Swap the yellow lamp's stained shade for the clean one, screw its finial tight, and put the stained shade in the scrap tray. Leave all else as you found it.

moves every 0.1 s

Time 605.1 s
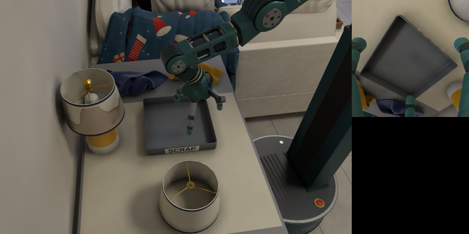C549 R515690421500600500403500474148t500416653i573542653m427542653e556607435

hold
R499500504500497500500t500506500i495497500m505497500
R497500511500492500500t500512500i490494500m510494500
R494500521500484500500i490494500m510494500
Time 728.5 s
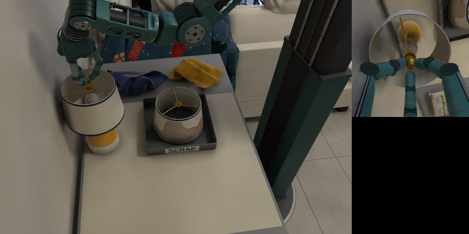C549 R434652422501600500585499447017t500483652i514508652m485509653e508613427

R500501501500438501500
R500500501500455501500
R500499501500479501500
hold
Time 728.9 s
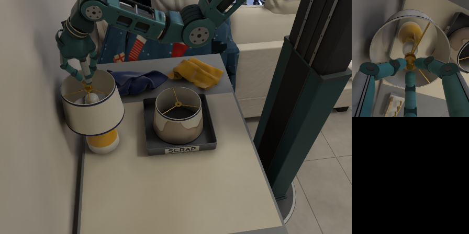C549 R434652422499600500600501496017t500483652i515508652m485509653e512617432

R500501500
R500501500500500499500
R500504500
R501509500
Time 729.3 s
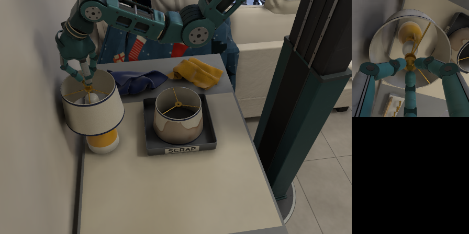C549 R433653422500600500600500497017t500483652i515508652m485509653e512617432

R501509499499518500500
R501506500500542499500
R501506500500558499500
R500506500501563499500
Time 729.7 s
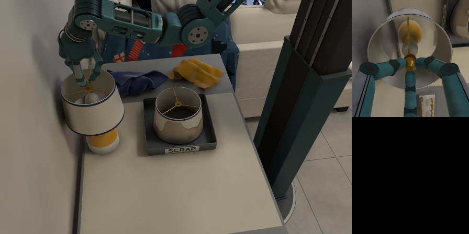C549 R434654422500600499582499442017t500483652i515509652m486508652e510615428

R500506500501565499500t500501501
R500506500501565499500
R500506501501560499500
R500506501501554498500t500501500i499499500
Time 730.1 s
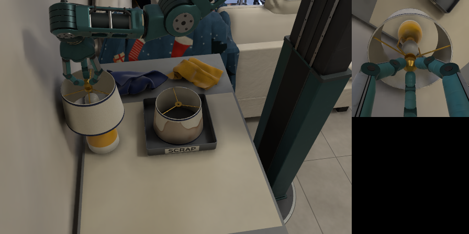C549 R434654421499600499509499400017t500483653i515509653m486508652e500602423

R500504501501546498500m499501501
R501500501501529498500
R501496501501506499500
R500496500500477499500
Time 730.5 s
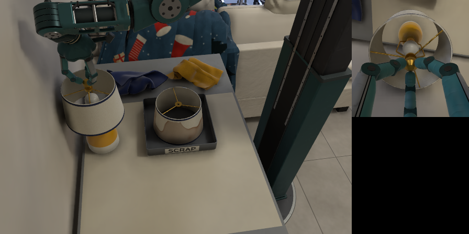C549 R433653422500600500481500402018t500483653i515509653m485509653e493592422

R501498500500453500500
R502499500500441500500m501500500
R502499500500438500500
R501499500500437500500
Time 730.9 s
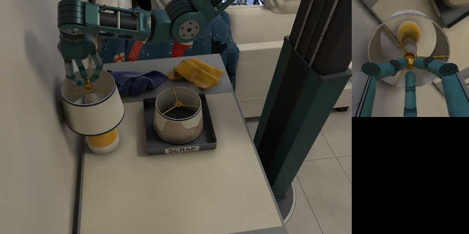C549 R434652421501600500559499419017t500484653i514508653m485509653e504608424

R500501502500437501500
R500501502499437501500
R500501501499441501500
R500505501500461501500
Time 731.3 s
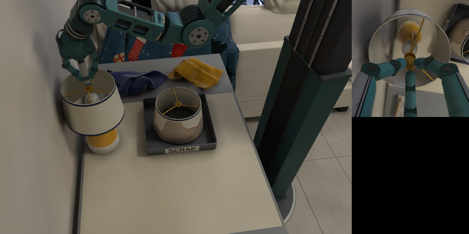C549 R434653422500600500600500491017t500484653i514508653m485508653e512617431

R500509500500488500500
R500509499500522499500
R501507499500548499500t500499500
R501507499500561499500
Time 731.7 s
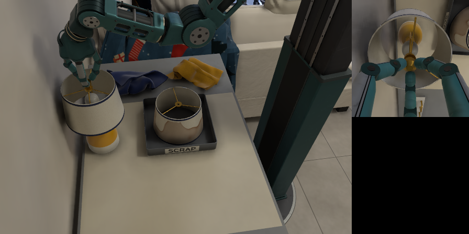C549 R434654422499600500590500456016t500484652i514508653m486508652e511616429

R500507499500565499500t500499500
R500507500500565498500i501500500
R500507500501564498500
R500507500501559498500
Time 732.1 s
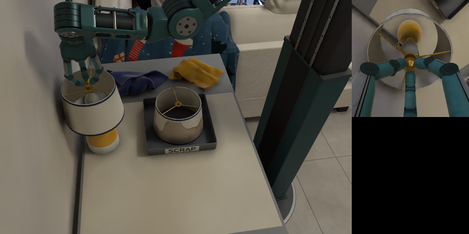C549 R434654421500600499523499403017t500483652i515509652m486508652e502605423

R500506501502554499500t500499501
R501504501501542499500
R501499502501524498500
R501497502501498498500
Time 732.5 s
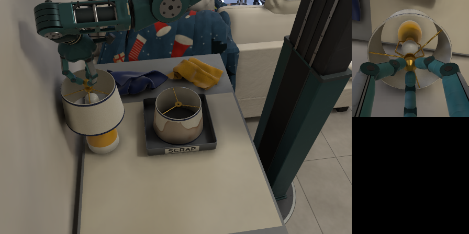C549 R433653421500600499477499403018t500483653i515509653m485509653e493592422

R501497501501469499500
R502498500500449500500
R502498501500440500500t500501500
R502499501500437500500
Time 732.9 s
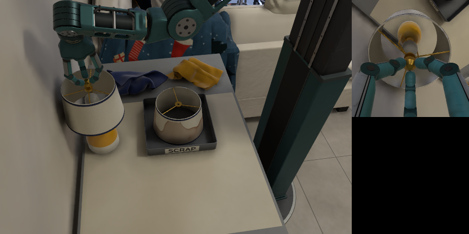C549 R434653421501600500546499411018t500483653i515509653m485509653e502605423

R501500501500437500500
R500500501500437501500
R499500501500437501500
R500502501500446501500
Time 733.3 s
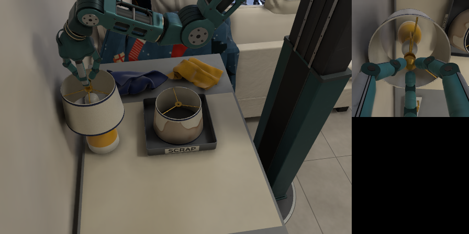C549 R434653422500600500598500480017t500483653i515509653m485508653e511616429

R500506501499469500500
R501509500499497500500
R501508500500524500500
R501507500500542499500
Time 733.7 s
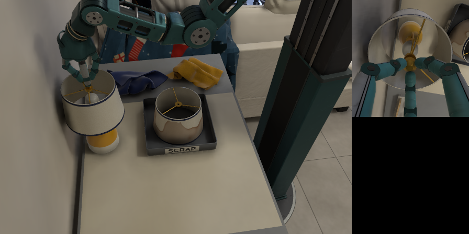C549 R434654422499600500597501476017t500484652i515509653m485508652e513617431

R500507500500550498500
R500506500500551498500
R501506500501551498500t500499500
R501506501501551499500i499499500
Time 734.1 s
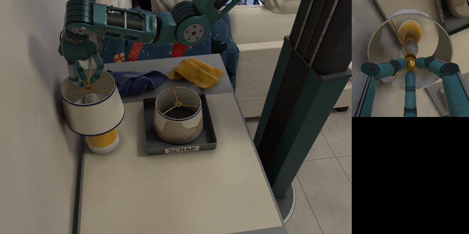C549 R434654421500600499559499419018t500484652i515509653m485509653e507611426

R501506500501551499500
R501506501501544498500t500499501
R500505501501526498500
hold
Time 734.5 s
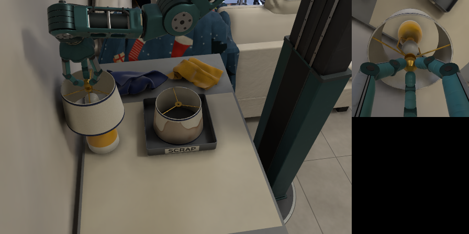C549 R433654421499600499515499401018t500483652i516509653m485509652e500602423

R501505501501503499500i498499499
hold
hold
R501500501501500499500t500494501i502501499m496502500
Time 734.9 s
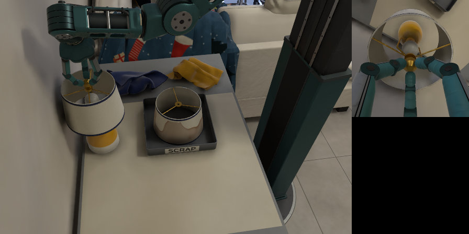C549 R434654421499600499514499401018t500483652i515509653m485509653e499601422

R501496501501496499500t500487501i508504499m491505500
R500496500500481499500t500486500i509505499m490506499
R500498500500466500500t500494499i506504500m493504499
R501503500500457500500t500501500m498501500
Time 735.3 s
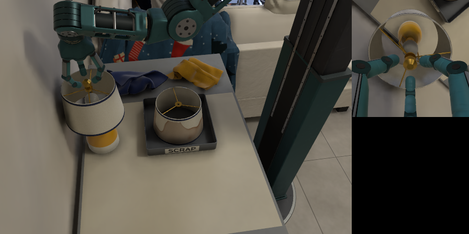C549 R434653421501600500545500411039t500471652i523513652m476514652e503606423

R502505501500454500500t500503500i500500501
R501508501500452500500t500502500
R500509501500455501500m501499500
R499507500500471501500
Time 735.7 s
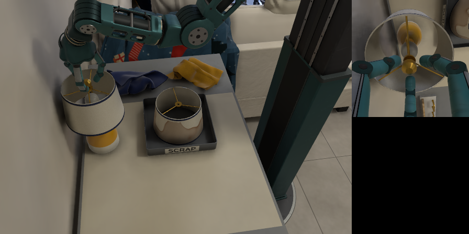C549 R434656421500600500589500455037t500473652i523513653m477513652e511615428

hold
R500500500
hold
hold
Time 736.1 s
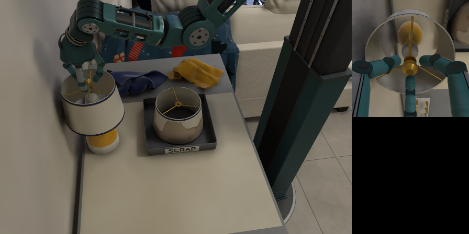C549 R434656421500600500591500459036t500473652i523513653m477513652e512616429

hold
Rt500505500i496497500m504498500
hold
Rt500505500i495497500m504498500
Rt500505500i495497500m504498500
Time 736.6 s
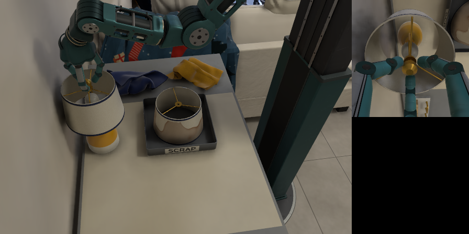C549 R434656422500600500591500459028t500478652i519511653m480511652e512616429

Rt500505500i495497500m504498500
Rt500501500i495497500m504498500
Rt500502499i498499499m501500499
Rt500513494i484491491m515491492
Rt500525486i472484479m528484480
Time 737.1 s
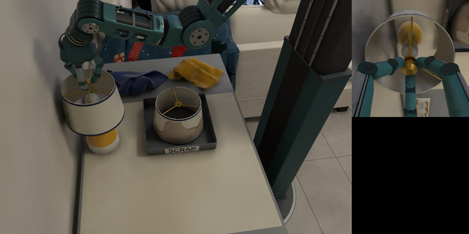C549 R434656422500600500591500459022t500480653i515509653m483510652e512616429

Rt500532480i464479469m536479471
hold
R501500500500501500500
R501501500500503500500i465480471
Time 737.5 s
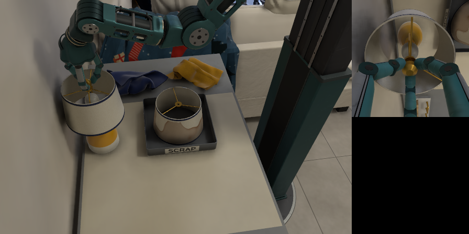C549 R434657422500600500591500458019t500482652i514508652m484509651e512616429

R500501499500504500500
R500502499500505500500
R500504500500506500500
R500506500500508500500
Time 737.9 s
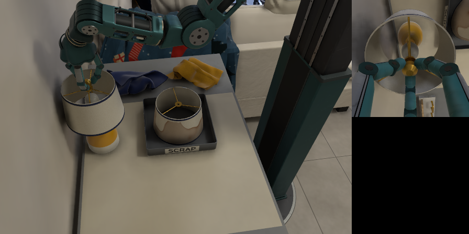C549 R434657422500600500587500451019t500482652i514508652m484509651e511616428

R500509500500509499500
R500512500500512499500
R500514500500515499500
R500515499500517499500
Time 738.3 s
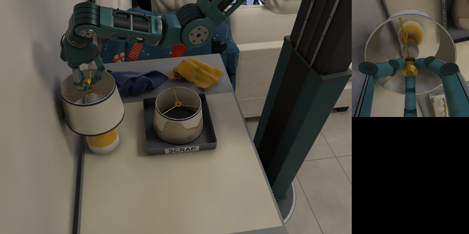C549 R434657422499600500577501436018t500482651i514508651m484509651e510614427

R500515499500518498500
R500515500500519498500
R500515500500519498500
R500514500500519498500
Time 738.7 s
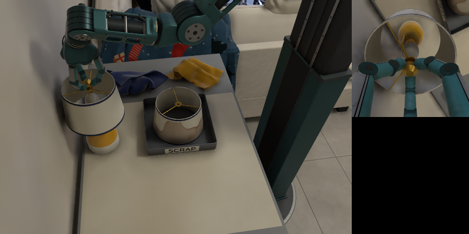C549 R434657422498600499559500419018t500482651i514508651m484509651e507611425

R500514500500518498500
R500514500501516498500
R500514500500512498500
R500514500500509498500
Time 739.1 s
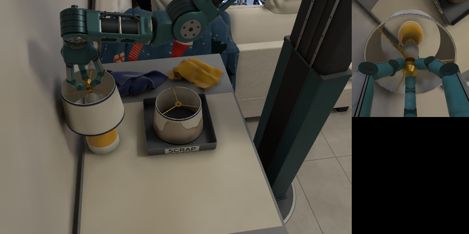C549 R434657422499600500542500409018t500482651i514508651m484509651e504608424

R500514500500507498500
R500514500500507498500
R500514500500507498500
R500514500500507498500
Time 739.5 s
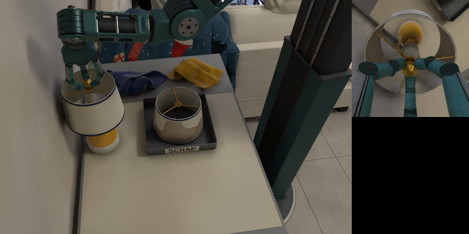C549 R434657422499600500534500406018t500482651i514508651m484509651e503606423

R500514500500507498500
R500514500500507499500
R500514500500507499500
R500514500500507498500
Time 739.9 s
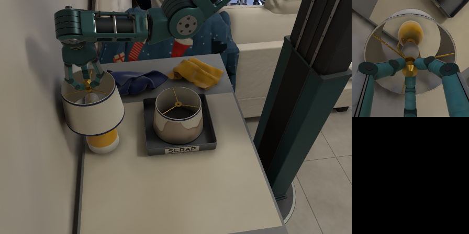C549 R434657421498600500526500404018t500482651i514508651m484509651e502604423

R500514500500507498500
R500514501500509498500
R500514501500514498500
R500514501500518498500
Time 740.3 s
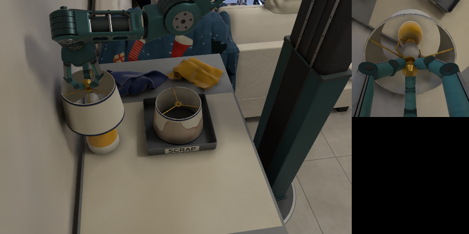C549 R434657421499600500512500401018t500482651i514508651m484509651e499601422

R500514500500519499500
R496502500500495500500
hold
hold
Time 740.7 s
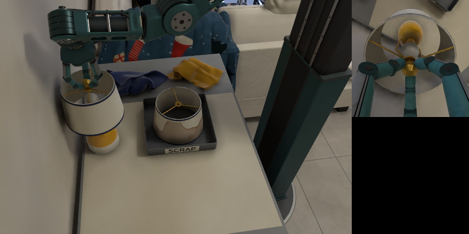C549 R433657421499600500514500401019t500482651i514508651m484509651e499601422

hold
hold
R499503500500500500500t500519491i477487485m523487486
R500502501500500499500t500503498i495497498m504497498
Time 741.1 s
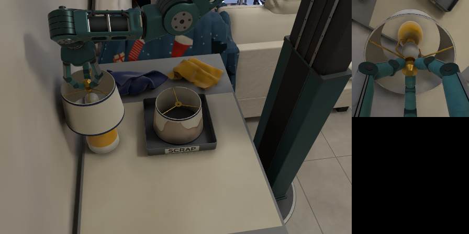C549 R434657422500600500513500401019t500482652i514508652m484509651e499601422

Rt500499500i501500500m499500500
Rt500499500
Rt500499500i501501500m499501500
Rt500498500i501501500m498501500
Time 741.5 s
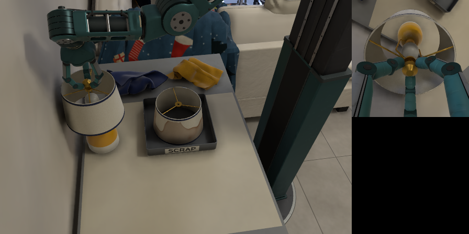C549 R434657422500600500513500401024t500479652i517510652m482511652e499601422

Rt500492500i508505500m493504500
R499499500t500485500i515509500m487508501
R500491500t500482500i518510500m484509501
R500483501t500481500i517510500m483510500
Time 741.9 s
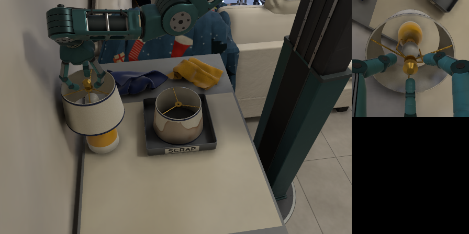C549 R433655422500600500513500401056t500463652i531518652m469518652e499601422

R502478507500499500500t500482500i516509500m484509500
R505475515500497500500t500482500i516509500m484509500
R511476529500495500500t500482500i516509500m483510500
R515478539500493500500t500482500i517510500m483510500
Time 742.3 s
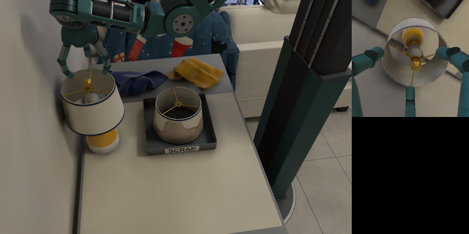C549 R436645430500600500518500402100t500441652i550529653m450529653e501604426

R518483543500494500500i512507500m489507500
R517488540500495500500
R513493530500497499500
R508497520500498499500
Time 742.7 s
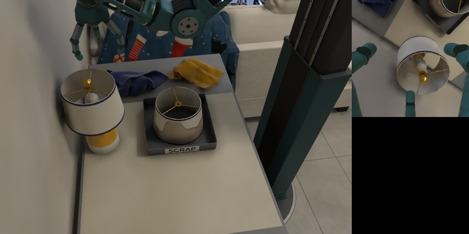C549 R443640444500600499525499403119t500432652i559534653m441534653e506611434

R504499510
hold
hold
hold
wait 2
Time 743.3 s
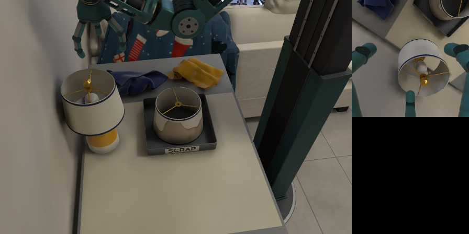C549 R443640446500600500525500403120t500432652i559534653m441534653e506612435

R500500499
hold
hold
hold
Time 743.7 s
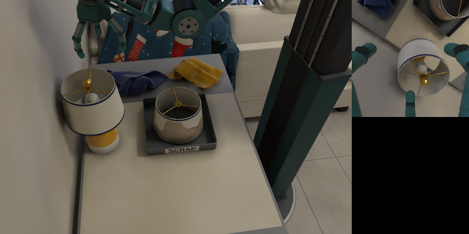C549 R443640446500600500525500403120t500432652i559534653m441534653e506612435

hold
hold
hold
hold
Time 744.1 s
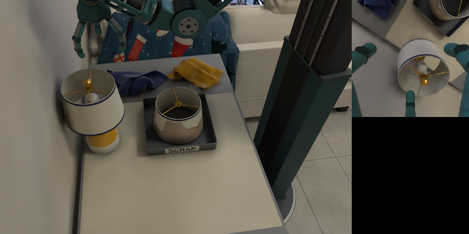C549 R443640446500600500525500403120t500432652i559534653m441534653e506612435

hold
hold
hold
hold
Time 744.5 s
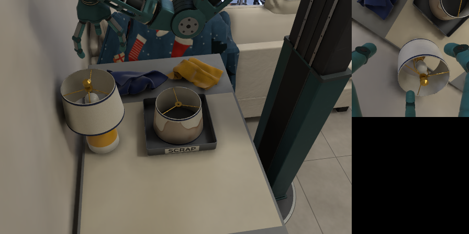C549 R443640446500600500525500403120t500432652i559534653m441534653e506612435

done
